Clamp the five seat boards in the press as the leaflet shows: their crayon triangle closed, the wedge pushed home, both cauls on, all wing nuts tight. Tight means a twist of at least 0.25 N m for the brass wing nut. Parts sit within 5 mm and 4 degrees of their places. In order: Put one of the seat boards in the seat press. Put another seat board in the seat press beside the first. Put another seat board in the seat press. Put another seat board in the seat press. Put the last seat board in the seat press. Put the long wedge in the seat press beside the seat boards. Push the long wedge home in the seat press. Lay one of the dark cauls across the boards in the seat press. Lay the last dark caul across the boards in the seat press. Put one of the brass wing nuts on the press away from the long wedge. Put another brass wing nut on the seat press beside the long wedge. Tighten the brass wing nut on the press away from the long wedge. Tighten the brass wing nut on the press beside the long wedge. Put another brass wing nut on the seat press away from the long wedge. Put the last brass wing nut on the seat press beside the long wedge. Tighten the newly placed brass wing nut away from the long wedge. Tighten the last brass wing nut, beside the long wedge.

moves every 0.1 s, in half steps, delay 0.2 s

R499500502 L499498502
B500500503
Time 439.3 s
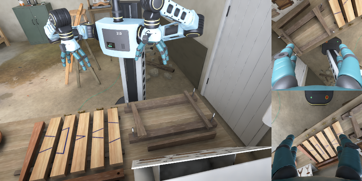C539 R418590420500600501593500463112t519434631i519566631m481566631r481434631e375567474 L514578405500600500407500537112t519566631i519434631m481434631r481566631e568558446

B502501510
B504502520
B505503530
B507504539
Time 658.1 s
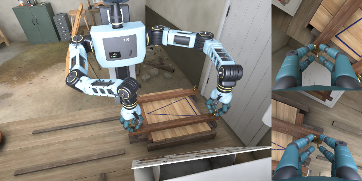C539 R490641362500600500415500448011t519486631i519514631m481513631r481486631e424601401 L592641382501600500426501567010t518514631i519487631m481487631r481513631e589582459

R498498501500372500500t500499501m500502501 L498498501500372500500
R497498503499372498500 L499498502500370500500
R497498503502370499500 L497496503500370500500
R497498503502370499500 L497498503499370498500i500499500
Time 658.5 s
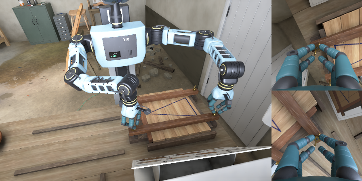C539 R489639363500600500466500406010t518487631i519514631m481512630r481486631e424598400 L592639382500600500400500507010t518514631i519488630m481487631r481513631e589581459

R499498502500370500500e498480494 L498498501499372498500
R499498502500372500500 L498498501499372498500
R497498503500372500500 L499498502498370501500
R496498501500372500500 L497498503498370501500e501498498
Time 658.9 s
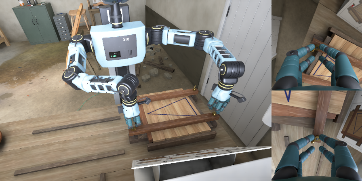C539 R489638363500600500544500410011t518486632i519514631m481513631r481486631e423596399 L592639382500600501426501433010t518514631i519487631m481487631r481513631e589581459

R496498501500370500500 L497498503500370500500
R498498501502370499500 L496498501500372500500
R498500501502370499500 L496500501500372500500
R498498501500372500500 L498500501500370500500
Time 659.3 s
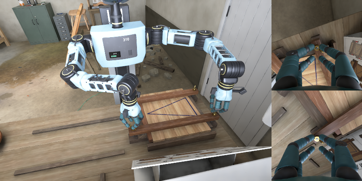C539 R488638363500600500598500478011t518486632i519514631m481513631r481486631e422593398 L592638382500600500506500400011t518514631i519487631m481487631r481513631e589581459

R498498501500378500500 L499498502500378500500
R496498501500414500500 L499496502500414500500
hold
hold
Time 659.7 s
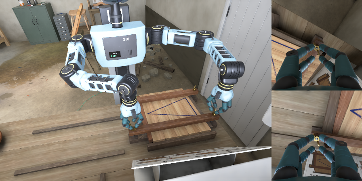C539 R488638362500600501589500545011t518486632i519514631m481513631r481486631e422592398 L592639382500600500568500427011t518514631i519487631m481487631r481513631e589581459

hold
hold
R499520502e504500499 L497518503e497500495
R501538502500508500500e505514503 L497536503500508500500
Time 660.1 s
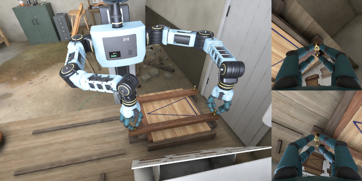C539 R488638362499600501579500561011t518486632i519514631m481513631r481486631e421592398 L592639382500600500581500441011t518514631i519487631m481487631r481513631e589582459

R501536502499546498500e501520504 L497534503500546500500
R499518502499590498500e502514501 L499518502500590500500
R499502502498622501500e503510503 L499504502500620500500
R497498503500632500500t500501499 L497500503500632500500r500499500
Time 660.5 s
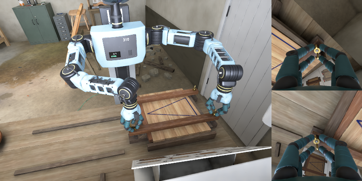C539 R488643362499600501584500554011t518486632i519514631m481513631r481486631e422594398 L592643382500600500575500434011t518514631i519487631m481487631r481514631e589582459

R499500502500634500500 L496498501500634500500
R499500502500636500500 L496498501499636498500r500498500
R499498502500636500500t501502499 L496498501500636500500i500500501
R497498503500636500500m500499499e505508503 L498498501500636500500r500497499
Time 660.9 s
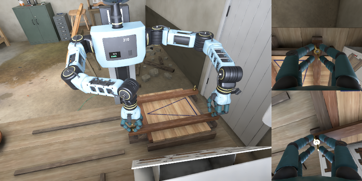C539 R488644362500600501598500480012t518485631i519514631m481514632r481486631e422596399 L591644382500600501509501400011t518514631i519486631m481487631r481515631e589583459

R497498503500634500500 L498498501500636500500
R497498503498634501500 L499498502498636501500i500502499r500497499
R499498502498634501500 L499498502500634500500i500503499
R499498502500636500500t500502500m500497499 L499498502500634500500e499496496
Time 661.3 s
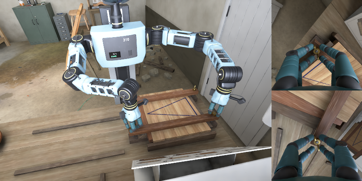C539 R489644363500600501542501409011t519486631i519514631m481515631r481486631e423598400 L592644382500600501424501435013t518514631i519485632m481487631r481514631e589583459

R498498501499636498500 L499498502500634500500r500497499
R496500501500636500500m500496499e505510505 L499498502500636500500i500503499
R496498501498636501500t499501500m500495499 L499498502500636500500
R498494501498626501500 L498494501500626500500
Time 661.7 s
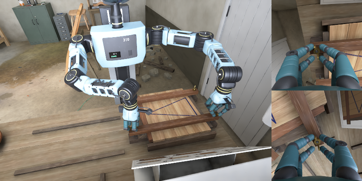C539 R489644363500600501470501405011t519487631i519514631m481516631r481486631e423601400 L592644382501600500400501501012t518514631i519485631m481487631r481514631e589583459

R498478501498574501500m500496499 L498478501500574500500i500503499r500497499
R499464502500508500500t500501499 L498462501500510500500
R499466502500444500500 L497464503500444500500
R499480504500402500500m500499500 L497478503500402500500r500498500
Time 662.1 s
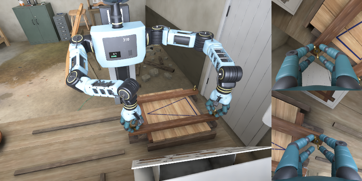C539 R490643362500600500414500449011t518487631i519514631m481514631r481486631e424602401 L592643382501600500426501568011t518514631i519486631m481487631r481514631e589583459

R499494502500380500500t500499500m500501500 L497494503500378500500i500499500r500501500
R498498501500372500500m500502501e494478493 L496498501500372500500
R496498501500370500500 L496498501500370500500e499496496
R496496501500370500500 L497496503500370500500
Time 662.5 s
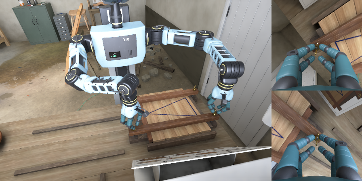C539 R490638363500600500447500415010t518487630i519514631m481511631r481486631e424599400 L592639382500600500404500526009t518514631i519488630m481487631r481512631e589581459

R497498503502370499500m500501500 L499496502500370500500
R499500502502370499500 L499498502499372498500
R499500502502370499500 L498498501499372498500
R498500501500372500500 L498498501499370498500
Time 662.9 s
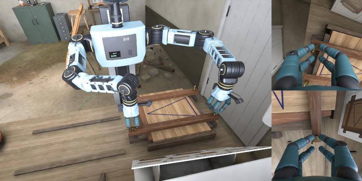C539 R489638363500600500525500403011t518487631i519514631m481513631r481486631e423596399 L592639382500600500414500449011t518514631i519487631m481487631r481513631e589581459

R498498501499372498500 L496498501500370500500
R498498501500372500500e502496499 L497498503500370500500e499494496
R497498503500370500500e499486496 L499498502500372500500
R497498503500370500500 L500498500500372500500
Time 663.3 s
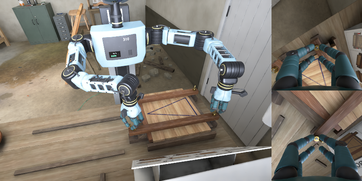C539 R489638362500600500587500450011t518487631i519514631m481513631r481486631e422594399 L591639382500600500477501403011t518514631i519487631m481487631r481513631e589581459

R499498502500370500500 L498498501500370500500
R499502502500378500500 L499502502500378500500
R499520504500416500500 L499518502499414498500
R499536504500458500500 L499536502
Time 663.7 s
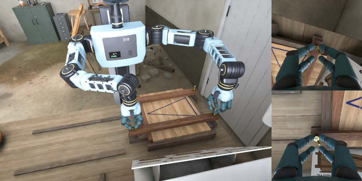C539 R488638362500600500596500528011t518487631i519514631m481514631r481486631e422592398 L592639382500600500553500415011t518514631i519487631m481487631r481513631e589581459

R499532504 L498532501
R499518502 L499518502500498500500
hold
Rt500500501
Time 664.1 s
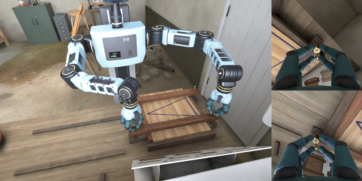C539 R489643362499600500579500561011t518486631i519514631m481514631r481486631e422594398 L592644382500600500581500441011t518514631i519487631m481487631r481513631e589582458

hold
Rt500499500i500494500m500495500r500505500 Lt500496500i500504500m500505500r500496500
hold
Rm500495500
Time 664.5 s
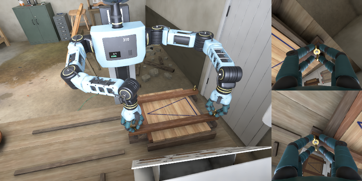C539 R489644362499600500579500561012t518485632i519514631m481513631r481487631e422594398 L592644382500600500581500441011t518514631i519487631m481487631r481513631e589582459

Ri500494500m500495500r500505500 Lt500496500i500499500m500505500r500501500
Rm500495500r500500499 Lt500496500m500505500
Rt500510496i500485492m500485492r500516492
Rt500521490i500472481m500472481r500530481 Lt500496500m500501500
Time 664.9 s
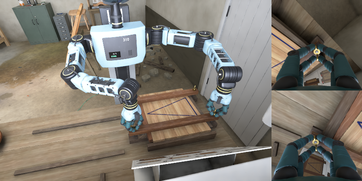C539 R489644362500600500579500561006t518485631i519507631m481508631r481490632e422594398 L592644382500600500581500441004t518509631i519488631m481492631r481512631e589582459

Rt500527484i500466470m500463469r500539470 Lt500492496i500516493m500515492r500484493
Ri500468473 Lt500482489i500530482m500529480r500470482
Rt500524486 Lt500476482i500539471m500538468r500461472
R499496502500508500500m500465471 L496496501500508500500t500477484i500537473m500537470r500463473
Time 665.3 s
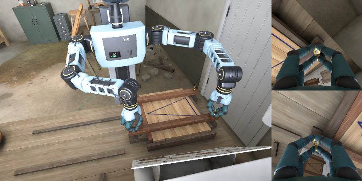C539 R489644362499600500579500561000t518488629i519502629m481505630r481492630e422594398 L592644382500600500581500441000t518505630i519490630m481495631r481510630e589582459

R499496502500546500500 L496496501500546500500m500536470
R499496502500588500500 L497496503500590500500
R499496502500620500500e507504502 L497496503500620500500
R497496503500632500500 L497496503500632500500
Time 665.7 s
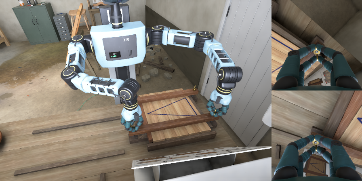C539 R489644362500600500588500548000t518488629i519502629m481505630r481492630e422595399 L592644382500600500571500429000t518505629i519491630m481496630r481509630e589583459

R497496503500636500500 L497496503500634500500
R495496503500636500500 L497496503500634500500
R495496505500634500500 L497496503499634498500
R493496506500634500500e503508503 L497496503498634499500e499494496
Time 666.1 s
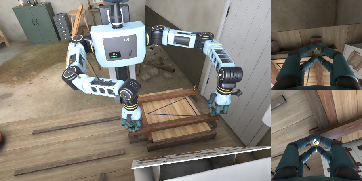C539 R489644362500600500592500461000t518489629i519502629m481506630r481492630e422597399 L592644382500600501488501401000t518505629i519491630m481496630r481509630e589583459

R496496507500634500500e503506503 L497496503498634501500
R496496507500636500500 L497496505500634500500
R496496507500636500500 L497496505500634500500
R496496507500636500500 L497496503500634500500
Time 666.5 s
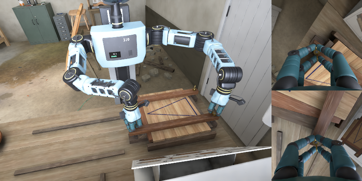C539 R489644362500600500543500410000t518489629i519502629m481507630r481493630e423598399 L592645382500600500426500433000t518505629i519491630m481496630r481509630e589582459

R496496509500634500500 L497496503500634500500
R498496509499632498500 L497496503500632500500
R498498509500618500500e505510505 L497496503498618501500
R498498509500600500500 L497496503498600501500
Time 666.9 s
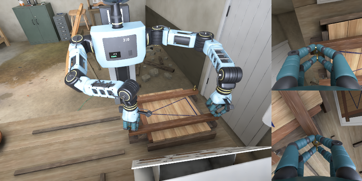C539 R489644362500600500463500407000t518489629i519502629m481507631r481494630e423601400 L592645382501600501400501509000t518504629i519491630m481496630r481509630e589583459

R498498509500576500500t501523487m500462470r500534473 L499496502500576500500
R500498506500554500500 L499496502500554500500
R500498506500532500500 L499496502500532500500
Lt500479487i500537472m500534472r500462472
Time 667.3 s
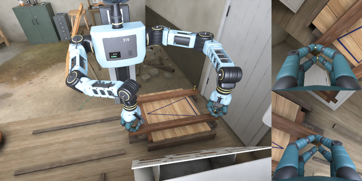C539 R489644362500600500419500442000t518489629i519502629m481509631r481495629e424603401 L592645382501600500422501562000t518504629i519491630m481497630r481510630e589583459

hold
Ri500469475m500461469r500532474
hold
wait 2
L499494504
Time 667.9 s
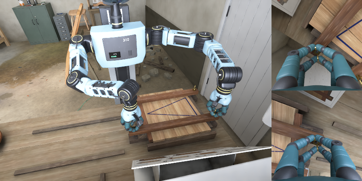C539 R489644362500600500414500449000t518488629i519502629m481509631r481496629e424603401 L592645382501600500427500568000t519504629i519490630m481497630r481511630e589583459

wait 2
R500494506t500513494i500483489m500477487r500518489 L499490504t500489494i500521488m500519488r500478488
R498490507t501500500i500499500m500501500r500501500 L499488504t499500500i500499500m500499500r500499500
R498486509t500498500i500502500m500502500r500498500 L499484504t500502500i500498500m500498500r500502500
R498482509t500496500i500504500m500504500r500496500 L499480504t500504500i500496500m500496500r500504500
R498480507t500489500i500516500m500511499r500484500 L497478505t500512500i500490500m500486500r500509499
R499476502t500488501i500520500m500512499r500484501 L497476503t500517501i500485500m500482501r500514499
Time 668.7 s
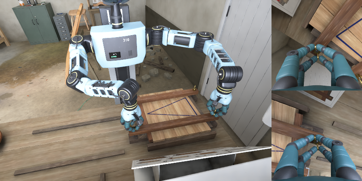C539 R489643362500600500413500450002t518486630i519505630m481513632r481494630e424603401 L593643382500600500428500569003t518506630i519488631m481495630r481514631e589583459

R496456501t500494501m500510499 L494456508t500514501i500490500r500509500
R489432505i500509501m500504500r500493501e493462489 L491436521i500496500r500503500e506474515
R471422532i500502501e461458484 L483442554
R454424562m500499500e429454481 L475462585
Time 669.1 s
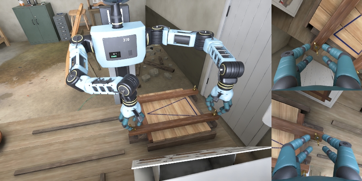C539 R490637363500600500413500450030t518476630i519523630m481524631r481480631e425601401 L592638383501600500428501569030t519522630i519476631m481479631r481525631e589582460

R439432582m500499500r500499500e411454484 L461464601
R434436588r500499500e406442490 L449448596t500500501
R433442582e414438496 L442432577
R438450572e424438501 L441428559
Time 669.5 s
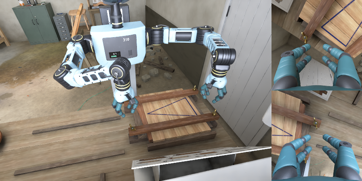C539 R482624373501600498413500450030t518477631i519523631m481524631r481478631e414594398 L588629397501600499428502570030t519523630i519477631m481477631r481523631e594579472

R452462554e445448504 L451440540
R468474537e464458505 L463456526e501494502
R483486521e485474504 L479474516e499494496
Le499496496
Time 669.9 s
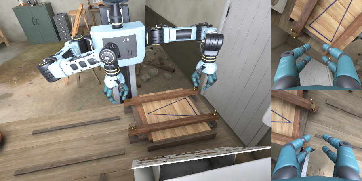C539 R472616385501600498413500450029t518477631i519523631m481524631r481477631e400583397 L578618407501600499428502570030t519523631i519477631m481477631r481523631e595578480

L495496503
hold
hold
hold
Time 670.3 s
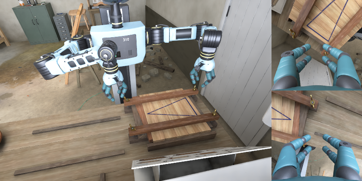C539 R471615386500600500413500450029t518477631i519523631m481524631r481477631e397580398 L577616408501600500428501569030t519523631i519477631m481477631r481523631e595577480

hold
L498500501
hold
hold
L496500501
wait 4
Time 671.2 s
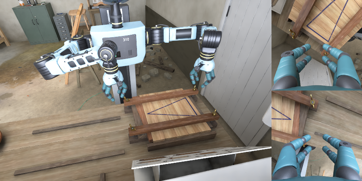C539 R471615387500600500413500450029t518477631i519523631m481524631r481477631e398580398 L576616408500600500428500569030t519523631i519477631m481477631r481523631e595577480

hold
hold
hold
hold
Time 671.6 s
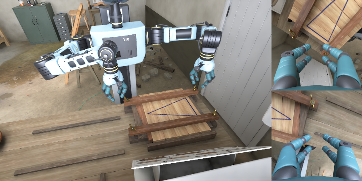C539 R471615387500600500413500450029t518477631i519523631m481524631r481477631e398580398 L576616408500600500428500569030t519523631i519477631m481477631r481523631e595577480

hold
hold
hold
hold
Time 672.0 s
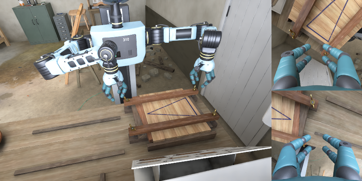C539 R471615387500600500413500450029t518477631i519523631m481524631r481477631e398580398 L576616408500600500428500569030t519523631i519477631m481477631r481523631e595577480

done
